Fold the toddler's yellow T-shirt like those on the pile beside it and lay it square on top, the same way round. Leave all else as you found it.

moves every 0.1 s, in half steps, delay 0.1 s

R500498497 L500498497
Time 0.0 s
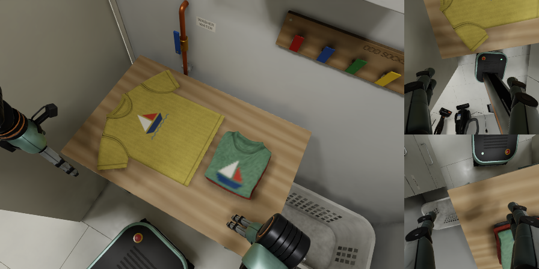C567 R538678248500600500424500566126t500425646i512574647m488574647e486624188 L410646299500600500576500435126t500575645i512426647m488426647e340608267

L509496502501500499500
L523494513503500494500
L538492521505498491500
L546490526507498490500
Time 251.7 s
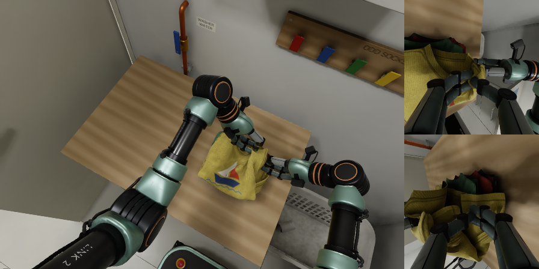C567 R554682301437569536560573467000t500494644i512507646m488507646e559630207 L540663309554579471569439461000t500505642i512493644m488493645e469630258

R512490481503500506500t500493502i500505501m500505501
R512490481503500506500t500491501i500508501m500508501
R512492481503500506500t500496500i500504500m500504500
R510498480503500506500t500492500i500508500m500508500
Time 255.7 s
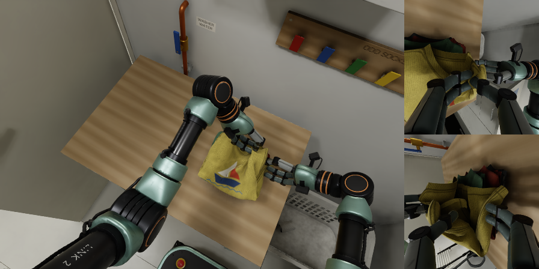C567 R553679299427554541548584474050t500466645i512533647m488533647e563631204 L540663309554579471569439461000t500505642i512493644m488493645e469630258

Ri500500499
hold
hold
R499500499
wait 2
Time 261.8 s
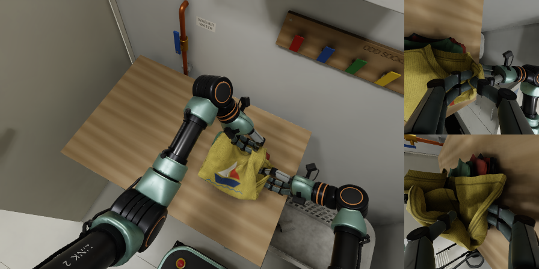C567 R553684293427554542548584475054t500464645i512535647m488535647e561634199 L540663309554579471569439461000t500505642i512493644m488493645e469630258

R498486514t500504500i500497500m500497500
R498488514t500508499i500494499m500494499
R496486513t500513497i500489498m500489498
R496486516t500499500i500500501m500500501
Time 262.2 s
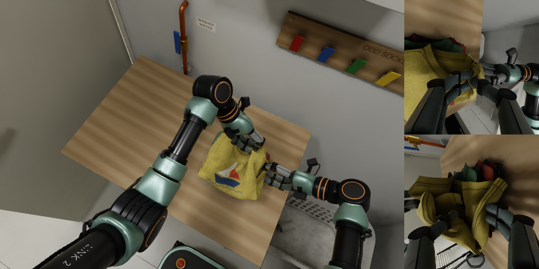C567 R552682297427554541548584475045t500469645i512531646m488531646e561632202 L540663309554579471569439461000t500505642i512493644m488493645e469630258

R495488514t500496501i500501501m500502501
R495488514499500499500t500496502i500502501m500502501
R495486514i500499500m500499500
R495486514499500499500t500505499i500496499m500495499
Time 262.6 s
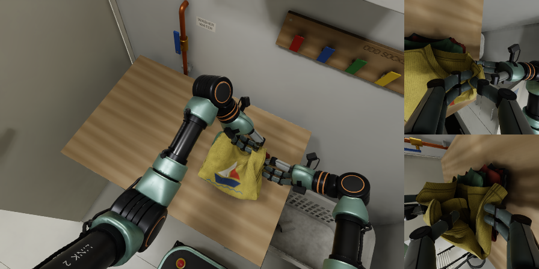C567 R552679300427555541548584474044t500469645i512530647m488530647e561630205 L540663309554579471569439461000t500505642i512493644m488493645e469630258

R495490512500500497500t500514496i500488497m500488497
R493494510500500497500t500524492i500481495m500481495
R495496509t500526489i500478493m500478493
R495494509499500499500t500517494i500484496m500485496
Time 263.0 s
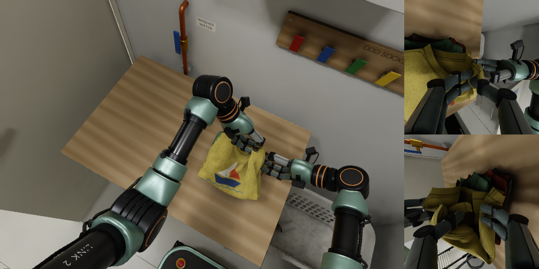C567 R551678303428556541549583474013t500486640i512517643m488517643e561629208 L540663309554579471569439461000t500505642i512493644m488493645e469630258

Rt500483507i500512504m500512504
R497496500
hold
hold
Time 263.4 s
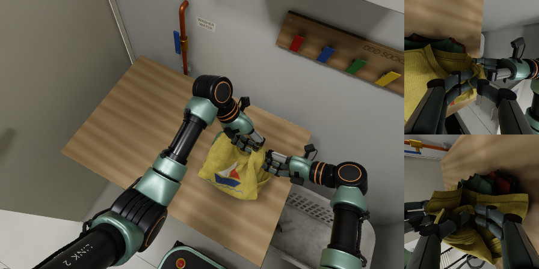C567 R550678304428556540550583473025t500479644i512521646m488521646e561628209 L540663309554579471569439461000t500505642i512493644m488493645e469630258

hold
hold
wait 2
R508496488t500498500i500502500m500502500
R519496479t500497500i500503500m500503500
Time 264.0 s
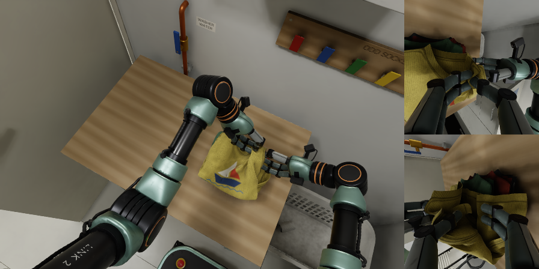C567 R551677304428556540550583473034t500474645i512525646m488525646e561629208 L540663309554579471569439461000t500505642i512493644m488493645e469630258

R524496476
R524494476t500497500i500503500m500503500
R523494475500500503500
R522498476t500497500i500503500m500503500
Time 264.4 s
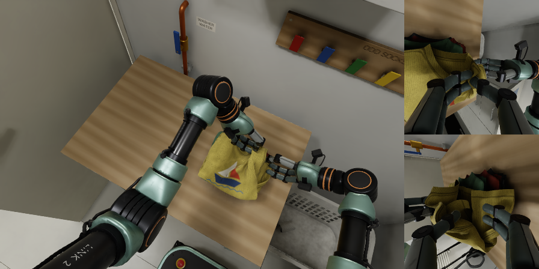C567 R556677299428556540549583473041t500470646i512528646m488528646e563631204 L540663309554579471569439461000t500505642i512493644m488493645e469630258

R516506477
R510514471t500497500i500503500m500503500
R506520470m500503500
R504518471501500501500t500497500i500504500m500504500
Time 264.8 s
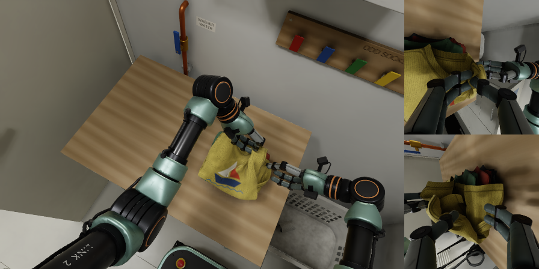C567 R558680294427556540549583473046t500467646i512531646m488531646e565633200 L540663309554579471569439461000t500505642i512493644m488493645e469630258

R504520471
R506520473500500503500t500497500
R501520482t500498500
R494522489501498501500i500501500m500501500
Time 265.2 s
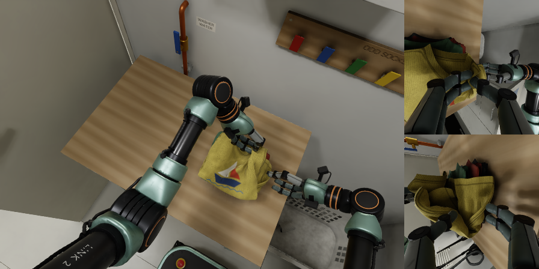C567 R559684289427554541547584473052t500465645i512534646m488534646e565634197 L540663309554579471569439461000t500505642i512493644m488493645e469630258

R488522495
R488522495501500501500t500499500i500502500m500502500
R490520496
R488520495
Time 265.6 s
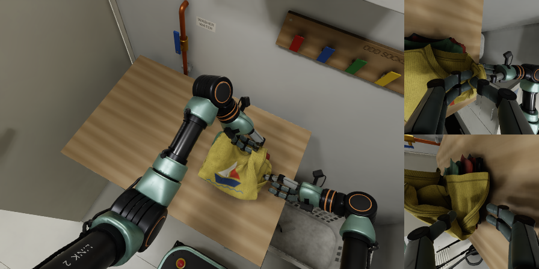C567 R557689288426553541547585474054t500464645i512535646m488535646e565634197 L540663309554579471569439461000t500505642i512493644m488493645e469630258

R486512501501500501500
R483504504
R482498508
R481498509
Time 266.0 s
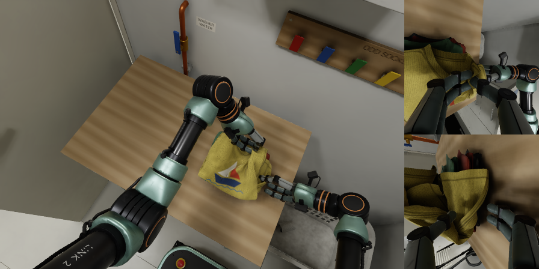C567 R554691289425553541546585475055t500464645i512536646m488536646e563634198 L540663309554579471569439461000t500505642i512493644m488493645e469630258

R482498508
R485496508
R490490507
R499482510
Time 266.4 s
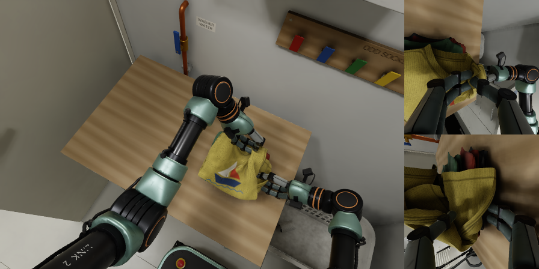C567 R551690292426553541546585475055t500464645i512536646m488536646e562634200 L540663309554579471569439461000t500505642i512493644m488493645e469630258

R505476510
R507476510t500501500
R508484512i500499500m500499500
R509492514i500500501m500500501
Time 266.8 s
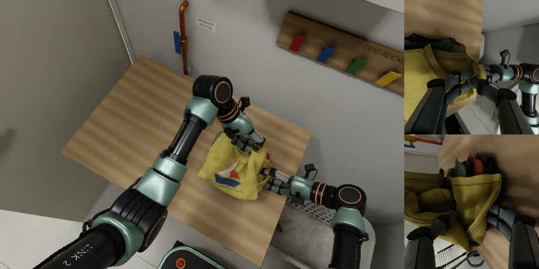C567 R553687294426553541546585475054t500464645i512536646m488536646e563632201 L540663309554579471569439461000t500505642i512493644m488493645e469630258

R511496515t500504499i500497500m500497500
R511496515t500502500
R509496517t500505499i500496499m500496499
R509496514t500499500i500499500m500499500
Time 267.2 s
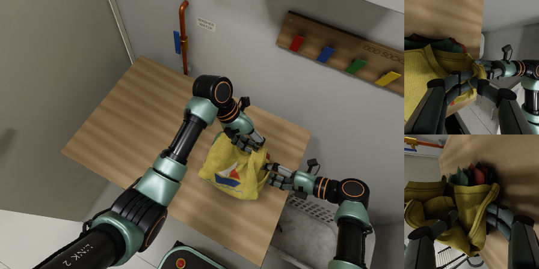C567 R555686298425553541546585475049t500467645i512533646m488533646e566629206 L540663309554579471569439461000t500505642i512493644m488493645e469630258

R506498508
R501498501t500498501
hold
hold
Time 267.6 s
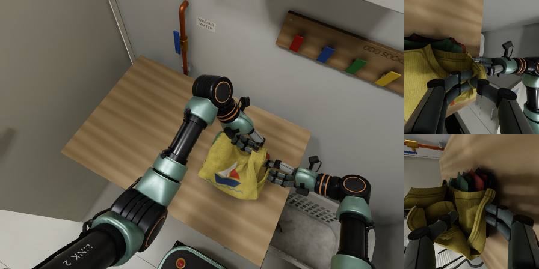C567 R556686299425553541546585475050t500466645i512533646m488533646e567627208 L540663309554579471569439461000t500505642i512493644m488493645e469630258

R498500496500500497500t500503500i500498500m500498500
R500502497498500496500t500506499i500496500m500496500
R501502499497500494500t500503500i500497500m500497500
R501502499497500494500t500506499i500496500m500496500
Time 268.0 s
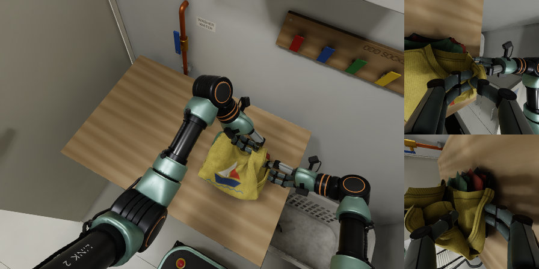C567 R556687299427555540548584474043t500470645i512530646m488530646e567628208 L540663309554579471569439461000t500505642i512493644m488493645e469630258

R501502499497500494500t500515496i500488497m500488497
R500502497497500494500t500504500i500495500m500495500
R501500499497500494500t500501501i500496501m500496501
R500502497497500494500t500502500i500498500m500498500
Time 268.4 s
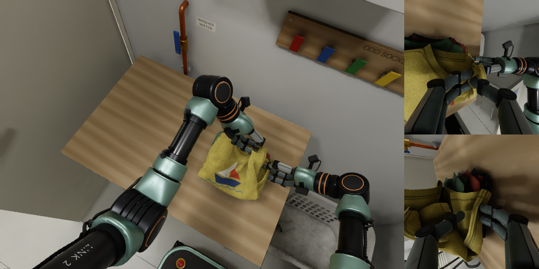C567 R557688299429559539551581472030t500477644i512524646m488524646e566628208 L540663309554579471569439461000t500505642i512493644m488493645e469630258

R501502499497500494500t500515495i500489497m500489497
R500502497497500494500t500503501i500496500m500496500
R501500499498500493500t500499502i500498501m500498501
R500500497498500493500t500502500i500498500m500497500
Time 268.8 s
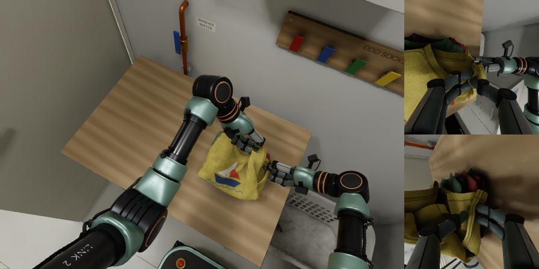C567 R557689299431562538555578470019t500483644i512518646m488518646e565628208 L540663309554579471569439461000t500505642i512493644m488493645e469630258

R500500497495500493500t500517493i500487496m500487496
R500500497495500493500t500521490i500484494m500484494
R501498499497500492500t500495502i500503501m500503501
R500500497497500492500t500500502i500499501m500498501
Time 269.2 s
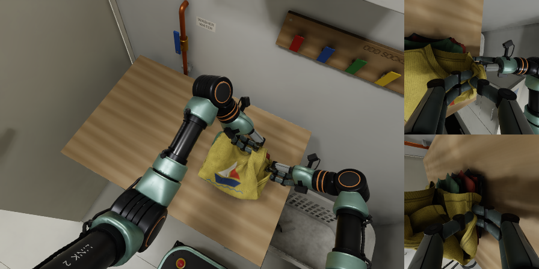C567 R558689299435567536559574468000t500495640i512509643m488509643e564628208 L540663309554579471569439461000t500505642i512493644m488493645e469630258

R500500497495500493500t500510496i500491497m500490497
R500500497495500493500t500521489i500483493m500482493
Rt500516491i500486494m500486494
Rt500511495i500491497m500490496
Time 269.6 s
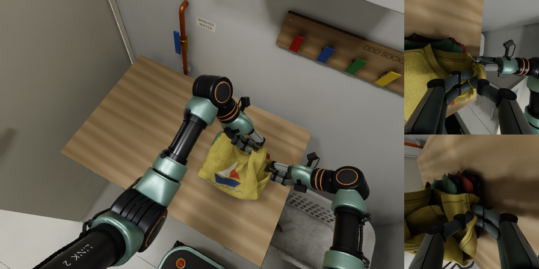C567 R558690299438571534562571466000t500496641i512507643m488507644e563628208 L540663309554579471569439461000t500505642i512493644m488493645e469630258

Rt500506498i500495499m500494498
hold
R500498497
R501498496t500512494i500489496m500489496
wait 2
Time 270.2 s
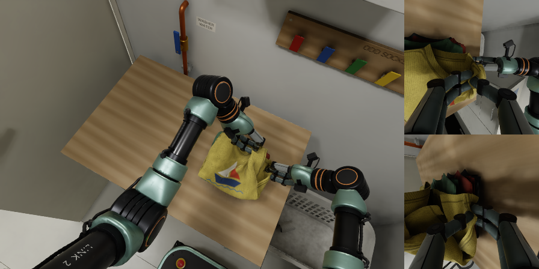C567 R558690299438571534562571466000t500495642i512507644m488507645e563628208 L540663309554579471569439461000t500505642i512493644m488493645e469630258

R500500497t500515492i500487494m500486494
Rt500520488i500483492m500482491
Rt500521487i500482491
Rt500521487m500482491
R500498497
Rt500521487
hold
R500496497
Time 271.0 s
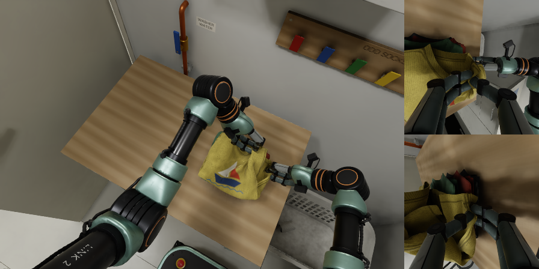C567 R558690299438571534562571466000t500496642i512507644m488507645e563628208 L540663309554579471569439461000t500505642i512493644m488493645e469630258

R499488499501500501500 L496496499
R499478499503500503500 L492496500500500497500
R496474499502500504500 L490496502498500496500
R496474499502500504500 L490496502
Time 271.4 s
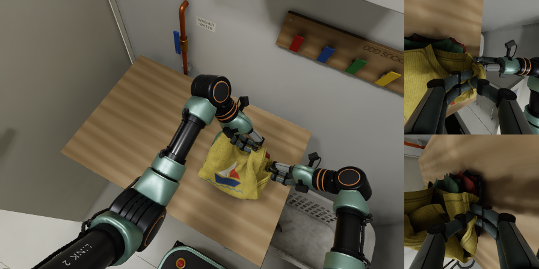C567 R558687299437569535561572467000t500496642i512507644m488507645e563629207 L539663310555578471568438461000t500505642i512493644m488493645e468630258

R493476502503500506500 L490494502497500497500
R490480505 L492496500
R487482505502500504500 L490496502500500497500
R486480506503500506500 L490496502500500497500
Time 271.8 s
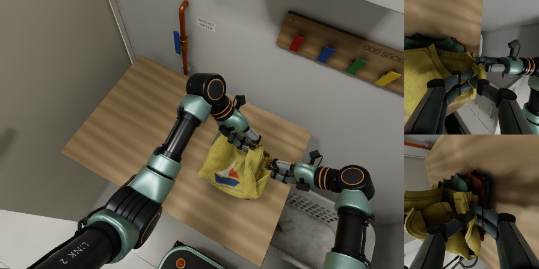C567 R556683300435567536558574468000t500496642i512507644m488507645e562629207 L537662310557577470567436462000t500505642i512493644m488493645e466630259

R487480505 L490496502498500496500
R486482506503500503500 L492496500
R483486506503500503500 L492496500498500496500
R481490509 L493496502
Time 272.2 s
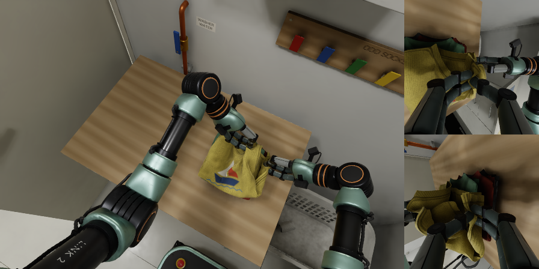C567 R554680302433564537557576469000t500496642i512507644m488507645e561629208 L536662311558575469565434463000t500505642i512493644m488493645e464631260

R479494511 L494496500
R479494511
R479494511
R479494511
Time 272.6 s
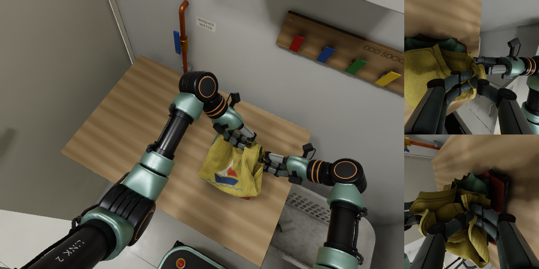C567 R549679304433564537556577469000t500496642i512507644m488507645e558628210 L535662312559575469565434463000t500505642i512493644m488493645e463631260

R481498509
R483502506
R482504505
R483504506
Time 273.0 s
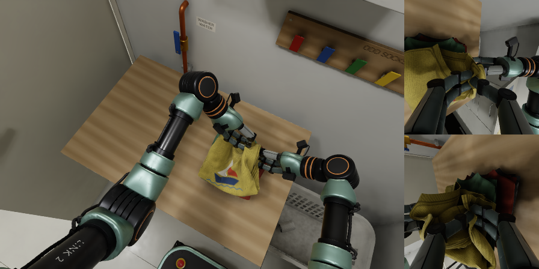C567 R546680307433564537556577469000t500496642i512507644m488507645e557627211 L535662311559575469565434463000t500505642i512493644m488493645e463631260

R483504506
R485504505
hold
hold
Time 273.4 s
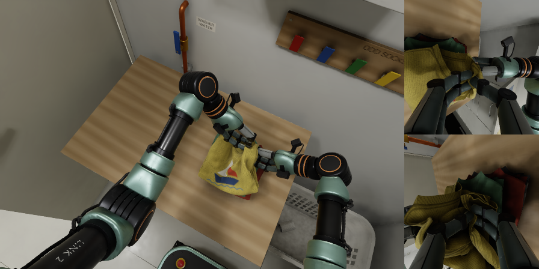C567 R543681308433564537556577469000t500496642i512507644m488507645e556626213 L535662311559575469565434463000t500505642i512493644m488493645e463631260

hold
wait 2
R499502499499500499500 L500500497
R499504499
R500506497499500499500 L500500497
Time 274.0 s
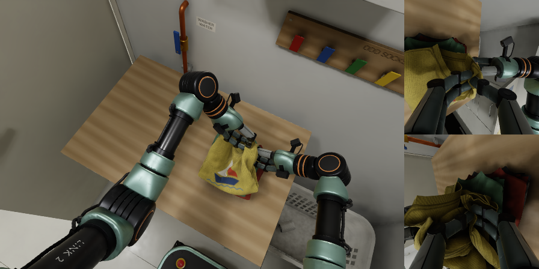C567 R543681308433565537557576469000t500496642i512507644m488507645e556626213 L535662311559575469565434463000t500505642i512493644m488493645e463631260

R501508496498500496500 L500500497
R500508497
R500508497498500496500m500481491 L501500499
R503508494m500481490 L504500498
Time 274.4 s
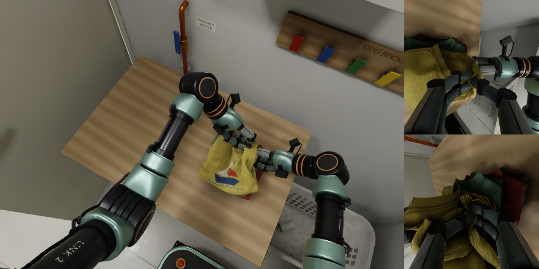C567 R543682308435566536558575468000t500496642i512506644m488507645e556625214 L535662311559575469565434463000t500505642i512493644m488493645e463631260

R507508493 L506500497
R508508491t500522486 L507500495
R511506491i500483491 L507500495
R512506490 L508498494
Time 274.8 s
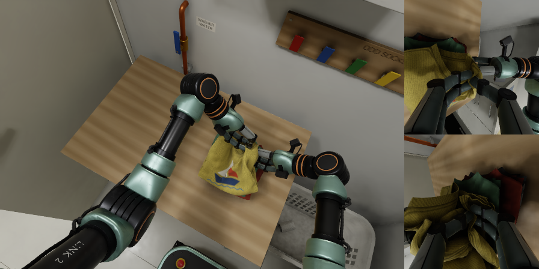C567 R544683308435567536559574468000t500496642i512506644m488506645e556626213 L536663311559575469565433463000t500505642i512493644m488493645e464631260

R512506490 L507498495
R511506488 L507498495
R509506490 L507498495
R508504491
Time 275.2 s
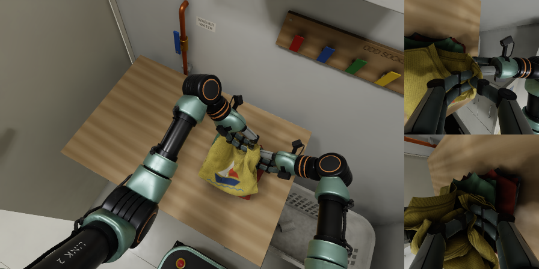C567 R545683307435567536559574468000t500496642i512506644m488506645e557626213 L537663310559575469565433463000t500505642i512493644m488493645e465631259

L503498497
hold
hold
hold
